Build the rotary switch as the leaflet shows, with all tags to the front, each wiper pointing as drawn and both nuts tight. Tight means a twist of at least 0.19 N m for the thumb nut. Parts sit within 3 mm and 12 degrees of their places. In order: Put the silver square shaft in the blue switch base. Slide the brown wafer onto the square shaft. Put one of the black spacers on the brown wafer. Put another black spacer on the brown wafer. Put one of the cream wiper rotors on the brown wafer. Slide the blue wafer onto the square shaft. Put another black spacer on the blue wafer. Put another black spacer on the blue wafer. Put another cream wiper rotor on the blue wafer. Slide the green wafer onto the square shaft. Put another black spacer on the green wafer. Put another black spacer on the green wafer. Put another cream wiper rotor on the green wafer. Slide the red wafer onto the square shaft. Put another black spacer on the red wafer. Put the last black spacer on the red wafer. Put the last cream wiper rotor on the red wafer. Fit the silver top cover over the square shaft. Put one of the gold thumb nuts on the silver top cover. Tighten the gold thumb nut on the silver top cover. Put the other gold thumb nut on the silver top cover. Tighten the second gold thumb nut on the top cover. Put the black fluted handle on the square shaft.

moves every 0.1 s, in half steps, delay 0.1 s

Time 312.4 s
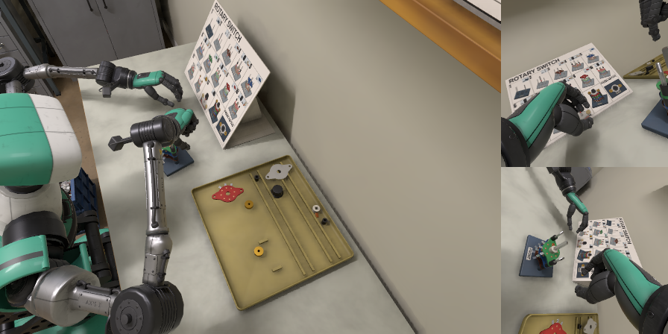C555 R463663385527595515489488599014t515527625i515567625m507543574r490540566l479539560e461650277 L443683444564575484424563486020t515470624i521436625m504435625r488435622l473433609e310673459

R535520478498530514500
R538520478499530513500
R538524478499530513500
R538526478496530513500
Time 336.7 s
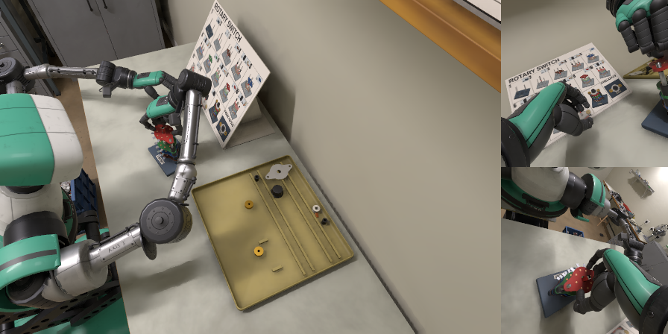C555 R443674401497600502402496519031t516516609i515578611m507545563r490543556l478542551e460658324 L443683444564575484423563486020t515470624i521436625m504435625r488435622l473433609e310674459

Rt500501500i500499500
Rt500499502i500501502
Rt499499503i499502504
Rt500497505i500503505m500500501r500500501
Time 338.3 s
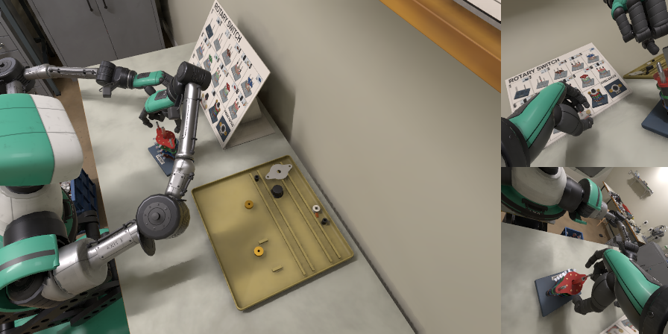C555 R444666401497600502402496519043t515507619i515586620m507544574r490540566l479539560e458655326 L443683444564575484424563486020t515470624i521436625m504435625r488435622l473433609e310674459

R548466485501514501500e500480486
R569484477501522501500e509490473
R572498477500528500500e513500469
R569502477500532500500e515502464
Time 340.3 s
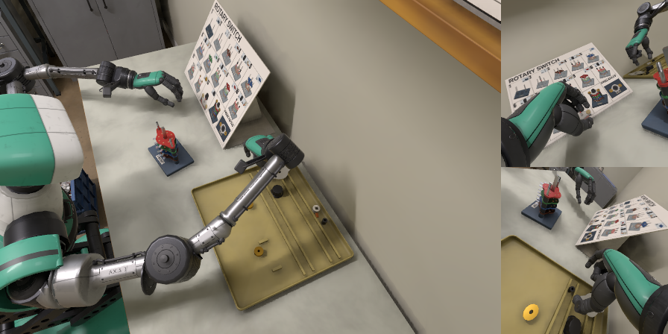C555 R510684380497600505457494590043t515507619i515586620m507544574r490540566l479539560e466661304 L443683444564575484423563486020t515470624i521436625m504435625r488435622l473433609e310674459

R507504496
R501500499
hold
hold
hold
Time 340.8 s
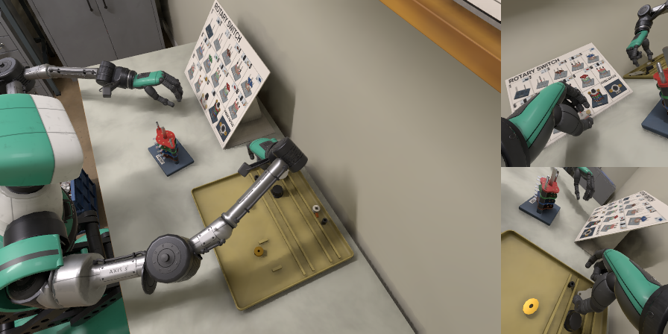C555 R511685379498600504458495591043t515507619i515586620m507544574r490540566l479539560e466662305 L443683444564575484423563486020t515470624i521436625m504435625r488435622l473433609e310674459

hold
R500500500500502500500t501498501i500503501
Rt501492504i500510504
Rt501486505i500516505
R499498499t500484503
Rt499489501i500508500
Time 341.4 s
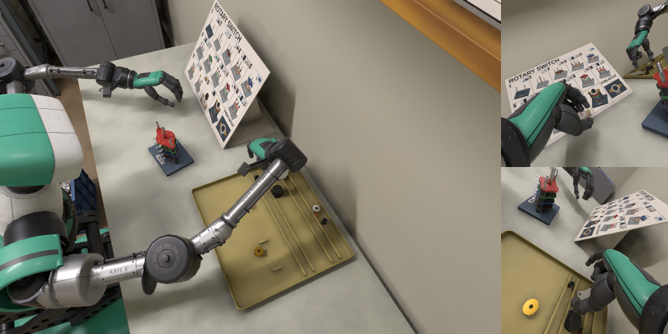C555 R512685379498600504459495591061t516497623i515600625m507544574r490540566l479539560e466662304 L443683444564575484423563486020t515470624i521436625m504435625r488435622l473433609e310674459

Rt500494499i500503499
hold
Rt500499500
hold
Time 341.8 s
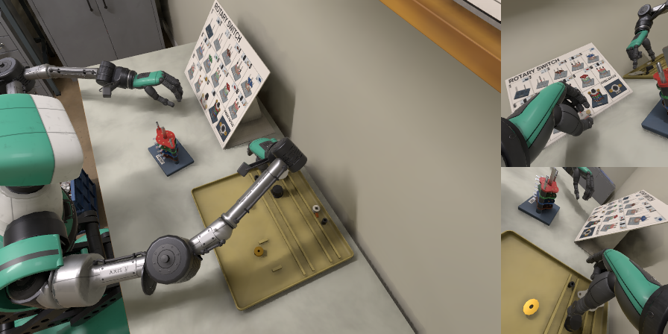C555 R511685379498600504459495591070t516488623i515604624m507544574r490540566l479539560e466662304 L443683444564575484423563486020t515470624i521436625m504435625r488435622l473433609e310674459

hold
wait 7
R500500500t500509502i500495501
R500502500t500515502i500489501
R500506500t500515501i500489500
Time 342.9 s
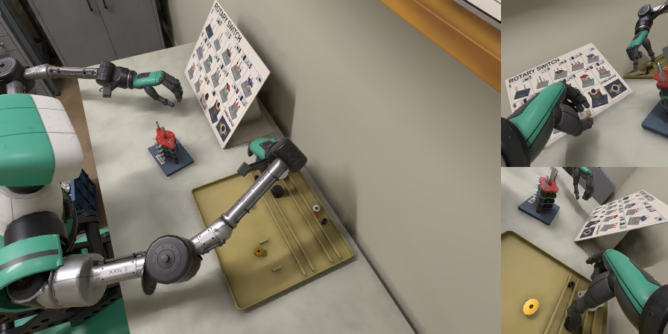C555 R512685379498600504459495591065t515492624i515599626m507544574r490540566l479539560e466662304 L443683444564575484423563486020t515470624i521436625m504435625r488435622l473433609e310674459

R499508499t500511500
R500510500t500509499i500493499
R500512500t500511500i500489500
R499516501t500512500i500487500
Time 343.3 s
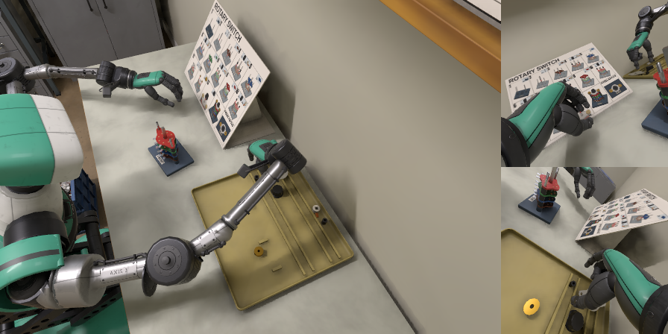C555 R512687379498600504459495591043t515507624i515588625m507544574r490540566l479539560e467663304 L443683444564575484423563486020t515470624i521436625m504435625r488435622l473433609e310674459

R500518500t500511500i500488500
R501518501t500509500i500488500
R501516501t500508500i500488500
R500516500t500509500i501488500
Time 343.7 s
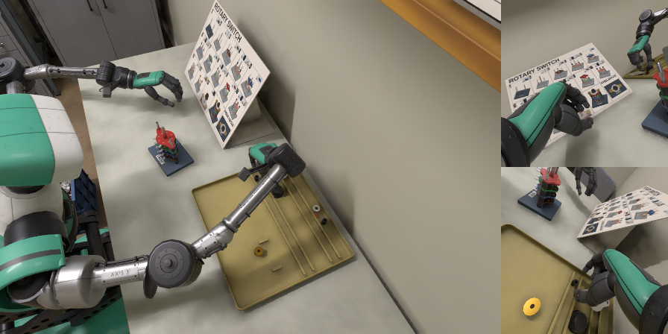C555 R512691380498600504459495591023t515520625i515572625m507544574r490540566l479539560e467665303 L443683444564575484423563486020t515470624i521436625m504435625r488435622l473433609e310674459

R499514499t500510500i500495500
R500510500t500504500i500495500
R500506500t500504500i500498500
R500504500t500502499i500496499
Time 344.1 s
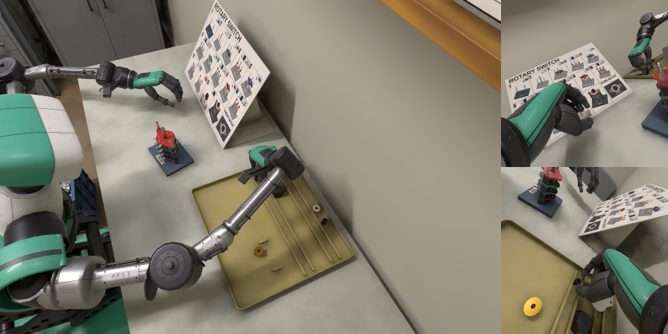C555 R512693380498600505459495591010t515529625i515563626m507544574r490540566l479539560e467667302 L443683444564575484423563486020t515470624i521436625m504435625r488435622l473433609e310674459

Rt500508498i501492498m500500498r500500498l500500498
Rt500501500i500499500m499500500r500500499l501500500
Rt500504499i500497499l500500499
Rt500498501i499504501r500500501l500500501
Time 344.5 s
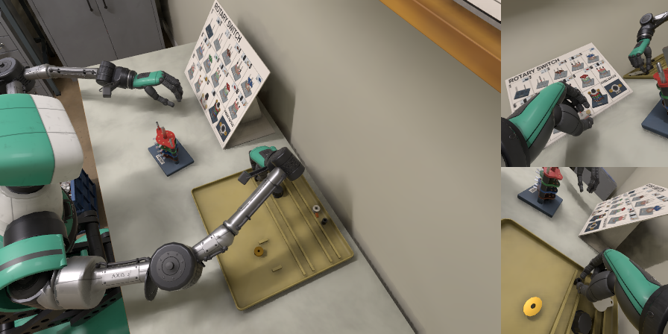C555 R512694380498600505459495591003t515533624i516558625m506544573r490540565l479539559e467667302 L443683444564575484423563486020t515470624i521436625m504435625r488435622l473433609e310674459

Rm500500501
Rt500497501i499505501
R500498497t500498500
hold
R499500499
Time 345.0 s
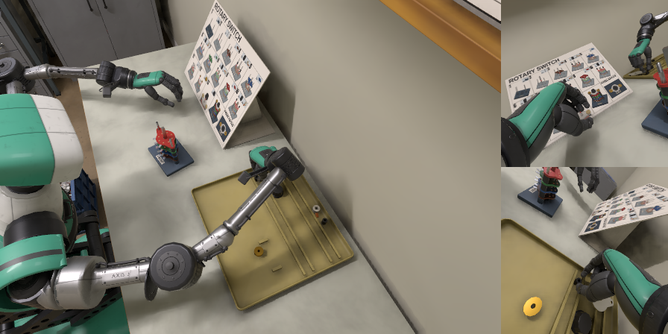C555 R512694380498600504459495591007t515531624i515562625m506544575r490540566l478539560e467667302 L443683444564575484423563486020t515470624i521436625m504435625r488435622l473433609e310674459

R497502500
R499506499
R500506500
R500508500
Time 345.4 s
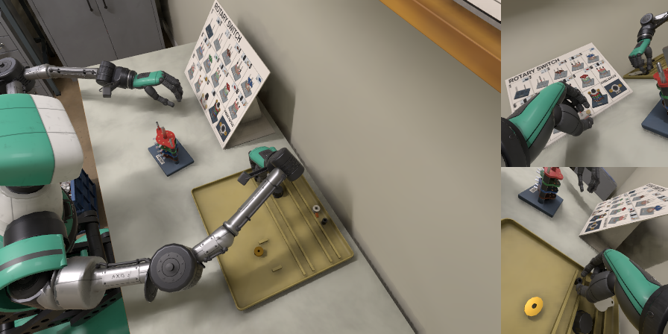C555 R512694379498600504459495591008t515531624i515562625m506544575r490540566l478539560e467667301 L443683444564575484423563486020t515470624i521436625m504435625r488435622l473433609e310674459

R497508500
R497508500
R500506500
hold
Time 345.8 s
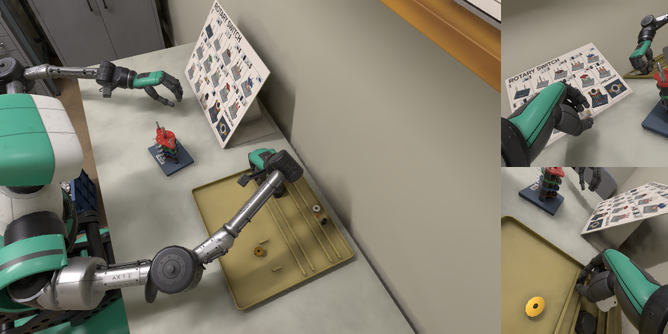C555 R511696379498600504459495591008t515531624i515562625m506544575r490540566l478539560e468668301 L443683444564575484423563486020t515470624i521436625m504435625r488435622l473433609e310674459

hold
R500500500
Re500494500
hold
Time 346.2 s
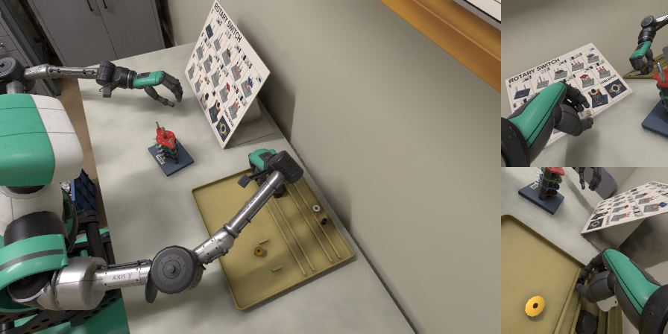C555 R512697379498600504459495591008t515531624i515562625m506544575r490540566l478539560e468669301 L443683444564575484423563486020t515470624i521436625m504435625r488435622l473433609e310674459

R500500500
hold
hold
R499498501t500503500i500498500
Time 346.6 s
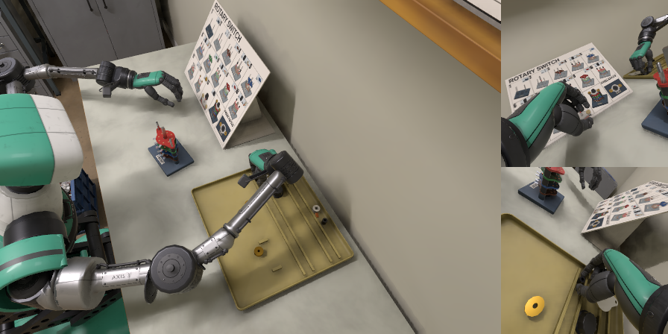C555 R512697380498600504459495591008t515531624i515562625m506544575r490540566l478539560e468668301 L443683444564575484423563486020t515470624i521436625m504435625r488435622l473433609e310674459

Rt500505500i501495500
hold
Rt500504500i501495500
Rt500502499i500497499
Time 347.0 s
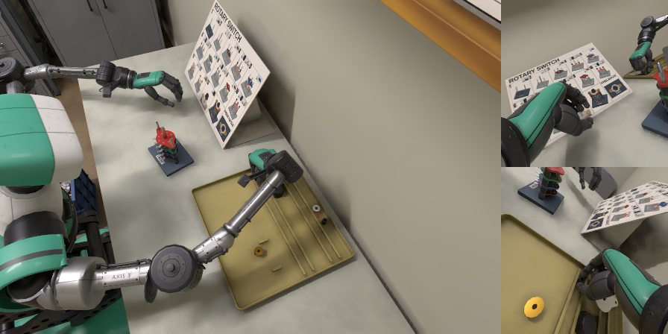C555 R512697380498600504459495591003t515534624i516560626m506544574r490540566l478539560e468668301 L443683444564575484423563486020t515470624i521436625m504435625r488435622l473433609e310674459

Rt501506498i501493498m500500498r500500498l501500499
Rt501511496i501489496m500500497r500500497l501500497
hold
R499496499t501508498i501493498m500500497r500500497
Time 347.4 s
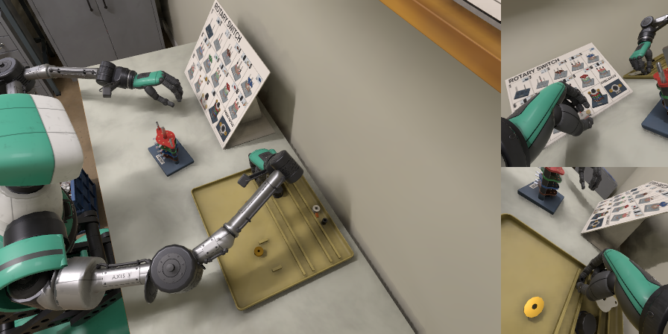C555 R512697380498600504459495591002t515534624i516558625m506544572r490540564l479539558e468668301 L443683444564575484423563486020t515470624i521436625m504435625r488435622l473433609e310674459

R499486499t500505499i501496498m500500497r500500497l500500498
R499470499m500500497l500500498
R496452502500502500500m500500497r500501498l500501498
R490440502500504500500m500500497
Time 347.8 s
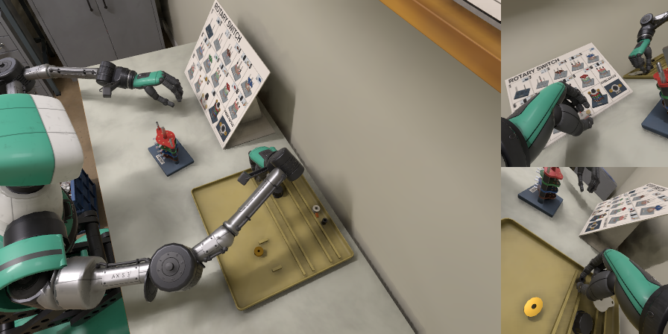C555 R511693380498600505459495591002t515534624i516559625m506544569r490540561l479539555e467667301 L443683444564575484423563486020t515470624i521436625m504435625r488435622l473433609e310674459

R472430509500508500500
R454426519500514500500e497466477
R441428527500518500500e494464472
R436438527500520500500
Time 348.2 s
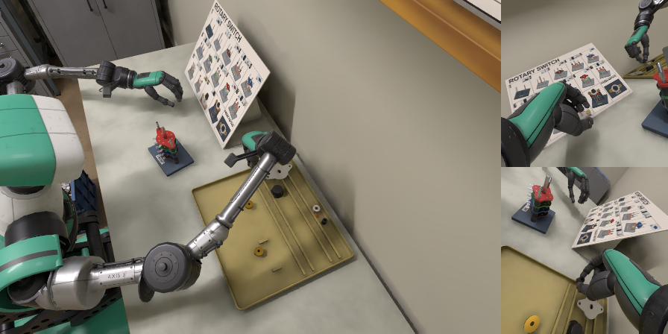C555 R505679382498600505466495594002t515534624i516559625m506544567r490541560l479540554e467661300 L443683444564575484423563486020t515470624i521436625m504435625r488435622l473433609e310674459

R430440527501520499500i501494499r500501499l500500499
R426452526500522500500i500495499
R423454529501522501500
R420458529501522501500t501507498i501493498
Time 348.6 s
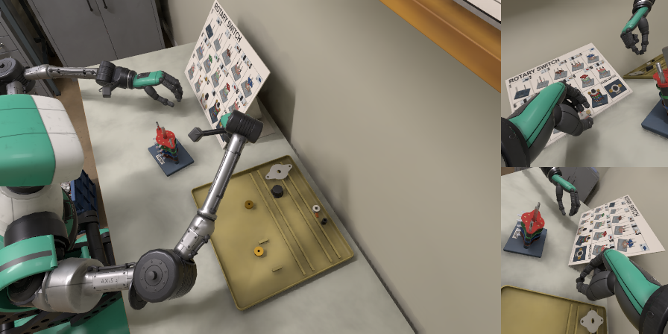C555 R490668388499600505481495598002t515534624i516559625m506544567r490542559l479540554e465655295 L443683444564575484424563486020t515470624i521436625m504435625r488435622l473433609e310674459

R414464532500522500500t501508498i501492498m500500499r500501499l500501499
R413470533500522500500t501509497i501491497m500501498r500501498e486462498
R413482533500520500500t501510497i502490497m500500497l500501498
R413490530501518501500t501508498i502491497m500501498r499501498
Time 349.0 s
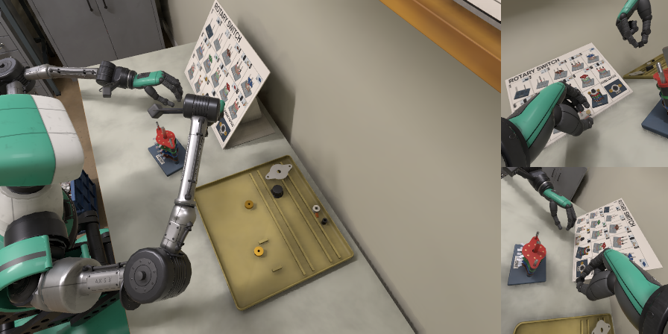C555 R473661395500600505496495600002t515535624i516558625m506545565r490543558l478541553e463649293 L443683444564575484424563486020t515470624i521436625m504435625r488435622l473433609e310674459

R412496532501516501500i501492498
R413494533500514500500i501491497
R413496536500512500500t501510497i501490497m500500499r500500499e482464524
R415498535500512500500t500509497i501491497
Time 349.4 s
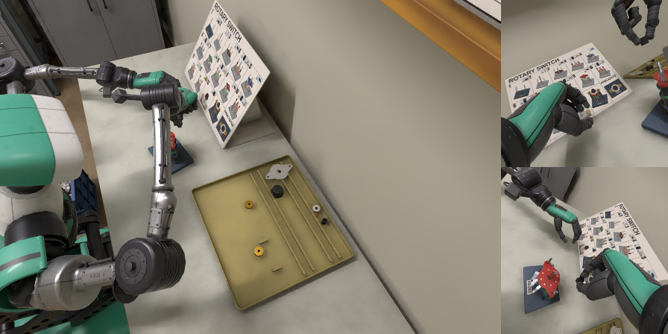C555 R455660402501600505508495600002t516535624i516558626m506545564r489543557l478541551e461643295 L443683444564575484423563486020t515470624i521436625m504435625r488435622l473433609e310674459

R424498530501510501500t500505498i501495498
R437500526501508501500t500504499m500499502r500499501l501500501
R455506518m500499503r500499502l501499502
R469512509
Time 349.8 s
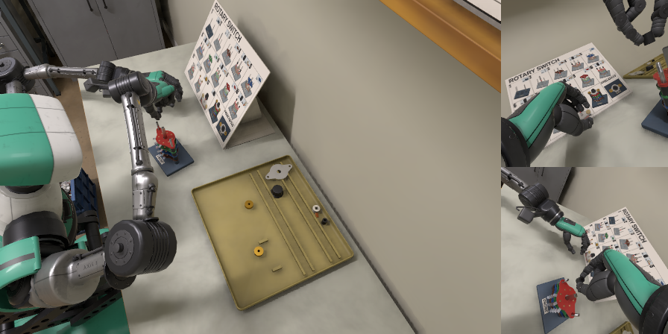C555 R440660408501600505514494599002t515534624i516558625m506544564r490542557l478541552e457637301 L443683444564575484423563486020t515470624i521436625m504435625r488435622l473433609e310673459

R486516503500500500500i500496499m500500502r500500502
R496516502
R501514501
R503512500
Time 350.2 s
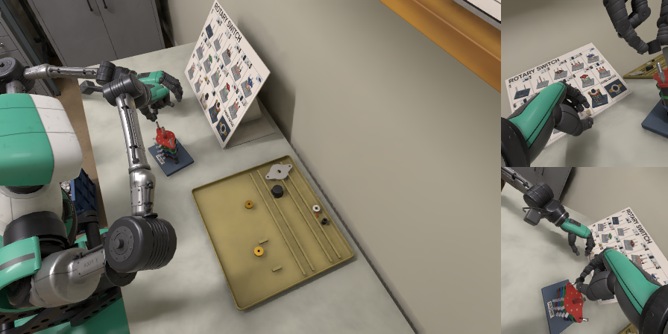C555 R437663409501600505515495599002t515534624i516559625m506544566r490542559l479540553e457636303 L443683444564575484423563486020t515470624i521436625m504435625r488435622l473433609e310673459

R500510500e498498496
R499510499
R497506500
hold
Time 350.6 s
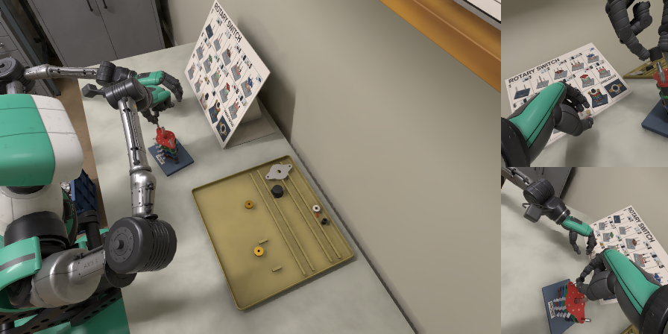C555 R437666409501600505515495599002t515534624i516559625m506544566r490542559l479540553e457637302 L443683444564575484424563486020t515470624i521436625m504435625r488435622l473433609e310674459

R497502500
hold
hold
hold
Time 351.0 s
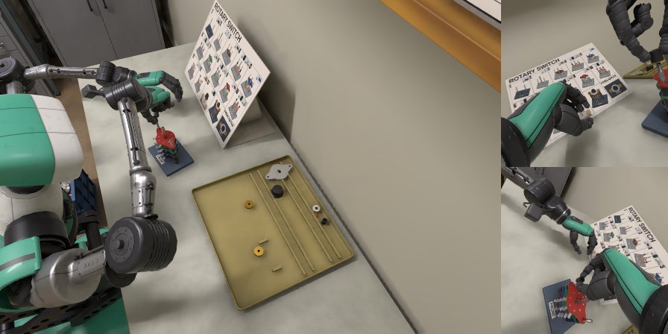C555 R437666409501600505515495599002t515534624i516559625m506544566r490542559l479540553e457637302 L443683444564575484424563486020t515470624i521436625m504435625r488435622l473433609e310674459

R501500499499500501500
R504500498499500504500
R504502498500500506500
R503502500
R500502500
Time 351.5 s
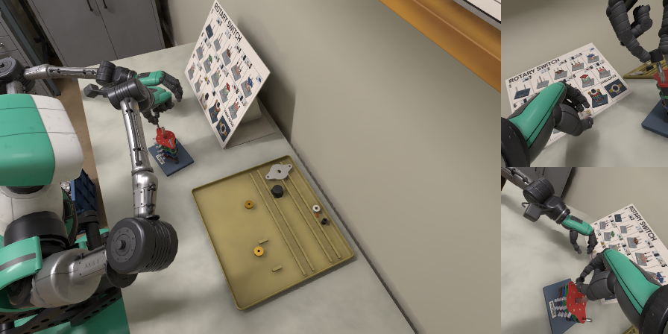C555 R438666409498600505515495599002t515534624i516559625m506544566r490542559l479540553e457638302 L443683444564575484423563486020t515470624i521436625m504435625r488435622l473433609e310674459

R500502500
hold
R501502499
R501504499
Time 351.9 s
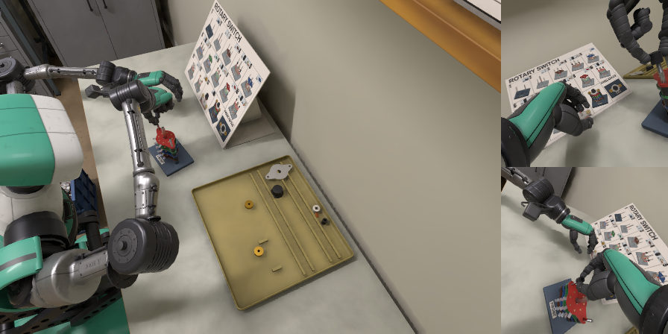C555 R438667409498600505515495599002t515534624i516559625m506544566r490542559l479540553e458638302 L443683444564575484424563486020t515470624i521436625m504435625r488435622l473433609e310674459

R499504499
R499506499
R500506500
R500508500
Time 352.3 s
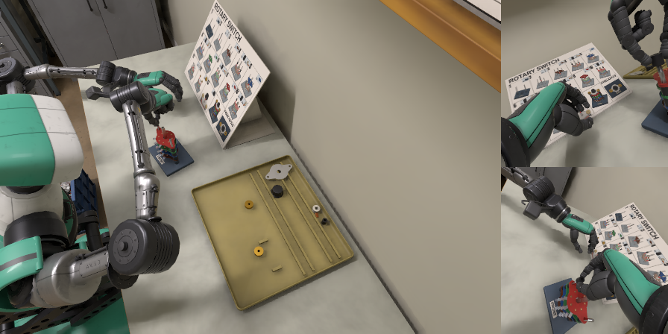C555 R438668409498600505515495599002t515534624i516559625m506544566r490542559l479540553e458638302 L443683444564575484423563486020t515470624i521436625m504435625r488435622l473433609e310674459

R500508500
R500506500
hold
hold
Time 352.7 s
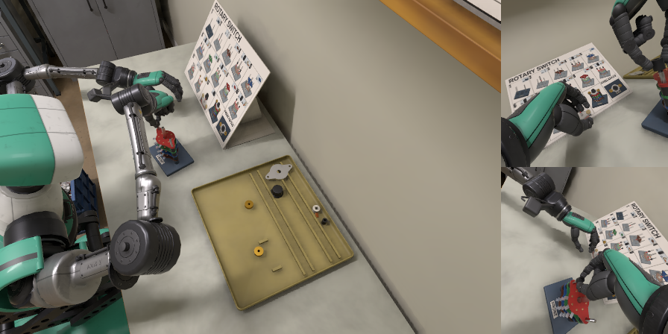C555 R438670409498600505515495599002t515534624i516559625m506544566r490542559l479540553e458639302 L443683444564575484423563486020t515470624i521436625m504435625r488435622l473433609e310674459

hold
Rt500502499i501497499
Rt501500500i500499500
Rt500499500i500501500
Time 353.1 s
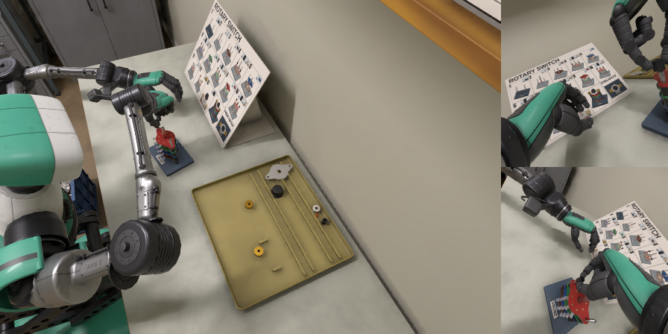C555 R438670409498600505515495599002t515534624i516559625m506544566r490542559l479540553e458639302 L443683444564575484423563486020t515470624i521436625m504435625r488435622l473433609e310674459

Rt500498500i499502500
Rt500498500i500503500
Rt500498500
Ri500502500m500500502r500499502l500500502
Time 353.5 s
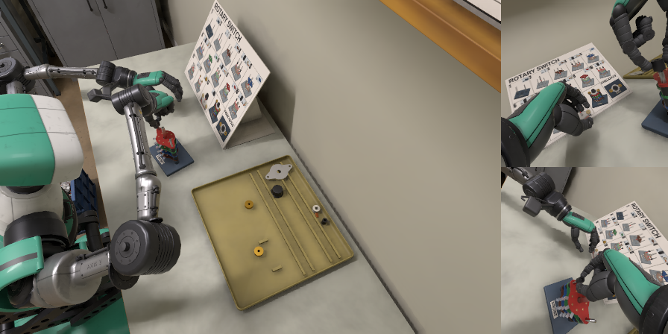C555 R438670409498600505515495599005t516532624i515561625m506544567r490542559l479540553e458639302 L443683444564575484423563486020t515470624i521436625m504435625r488435622l473433609e310674459

Rr500500502l500498503
R499490499m500501504r500500503
R499474499r500500503l501499503
R503460497m500500502
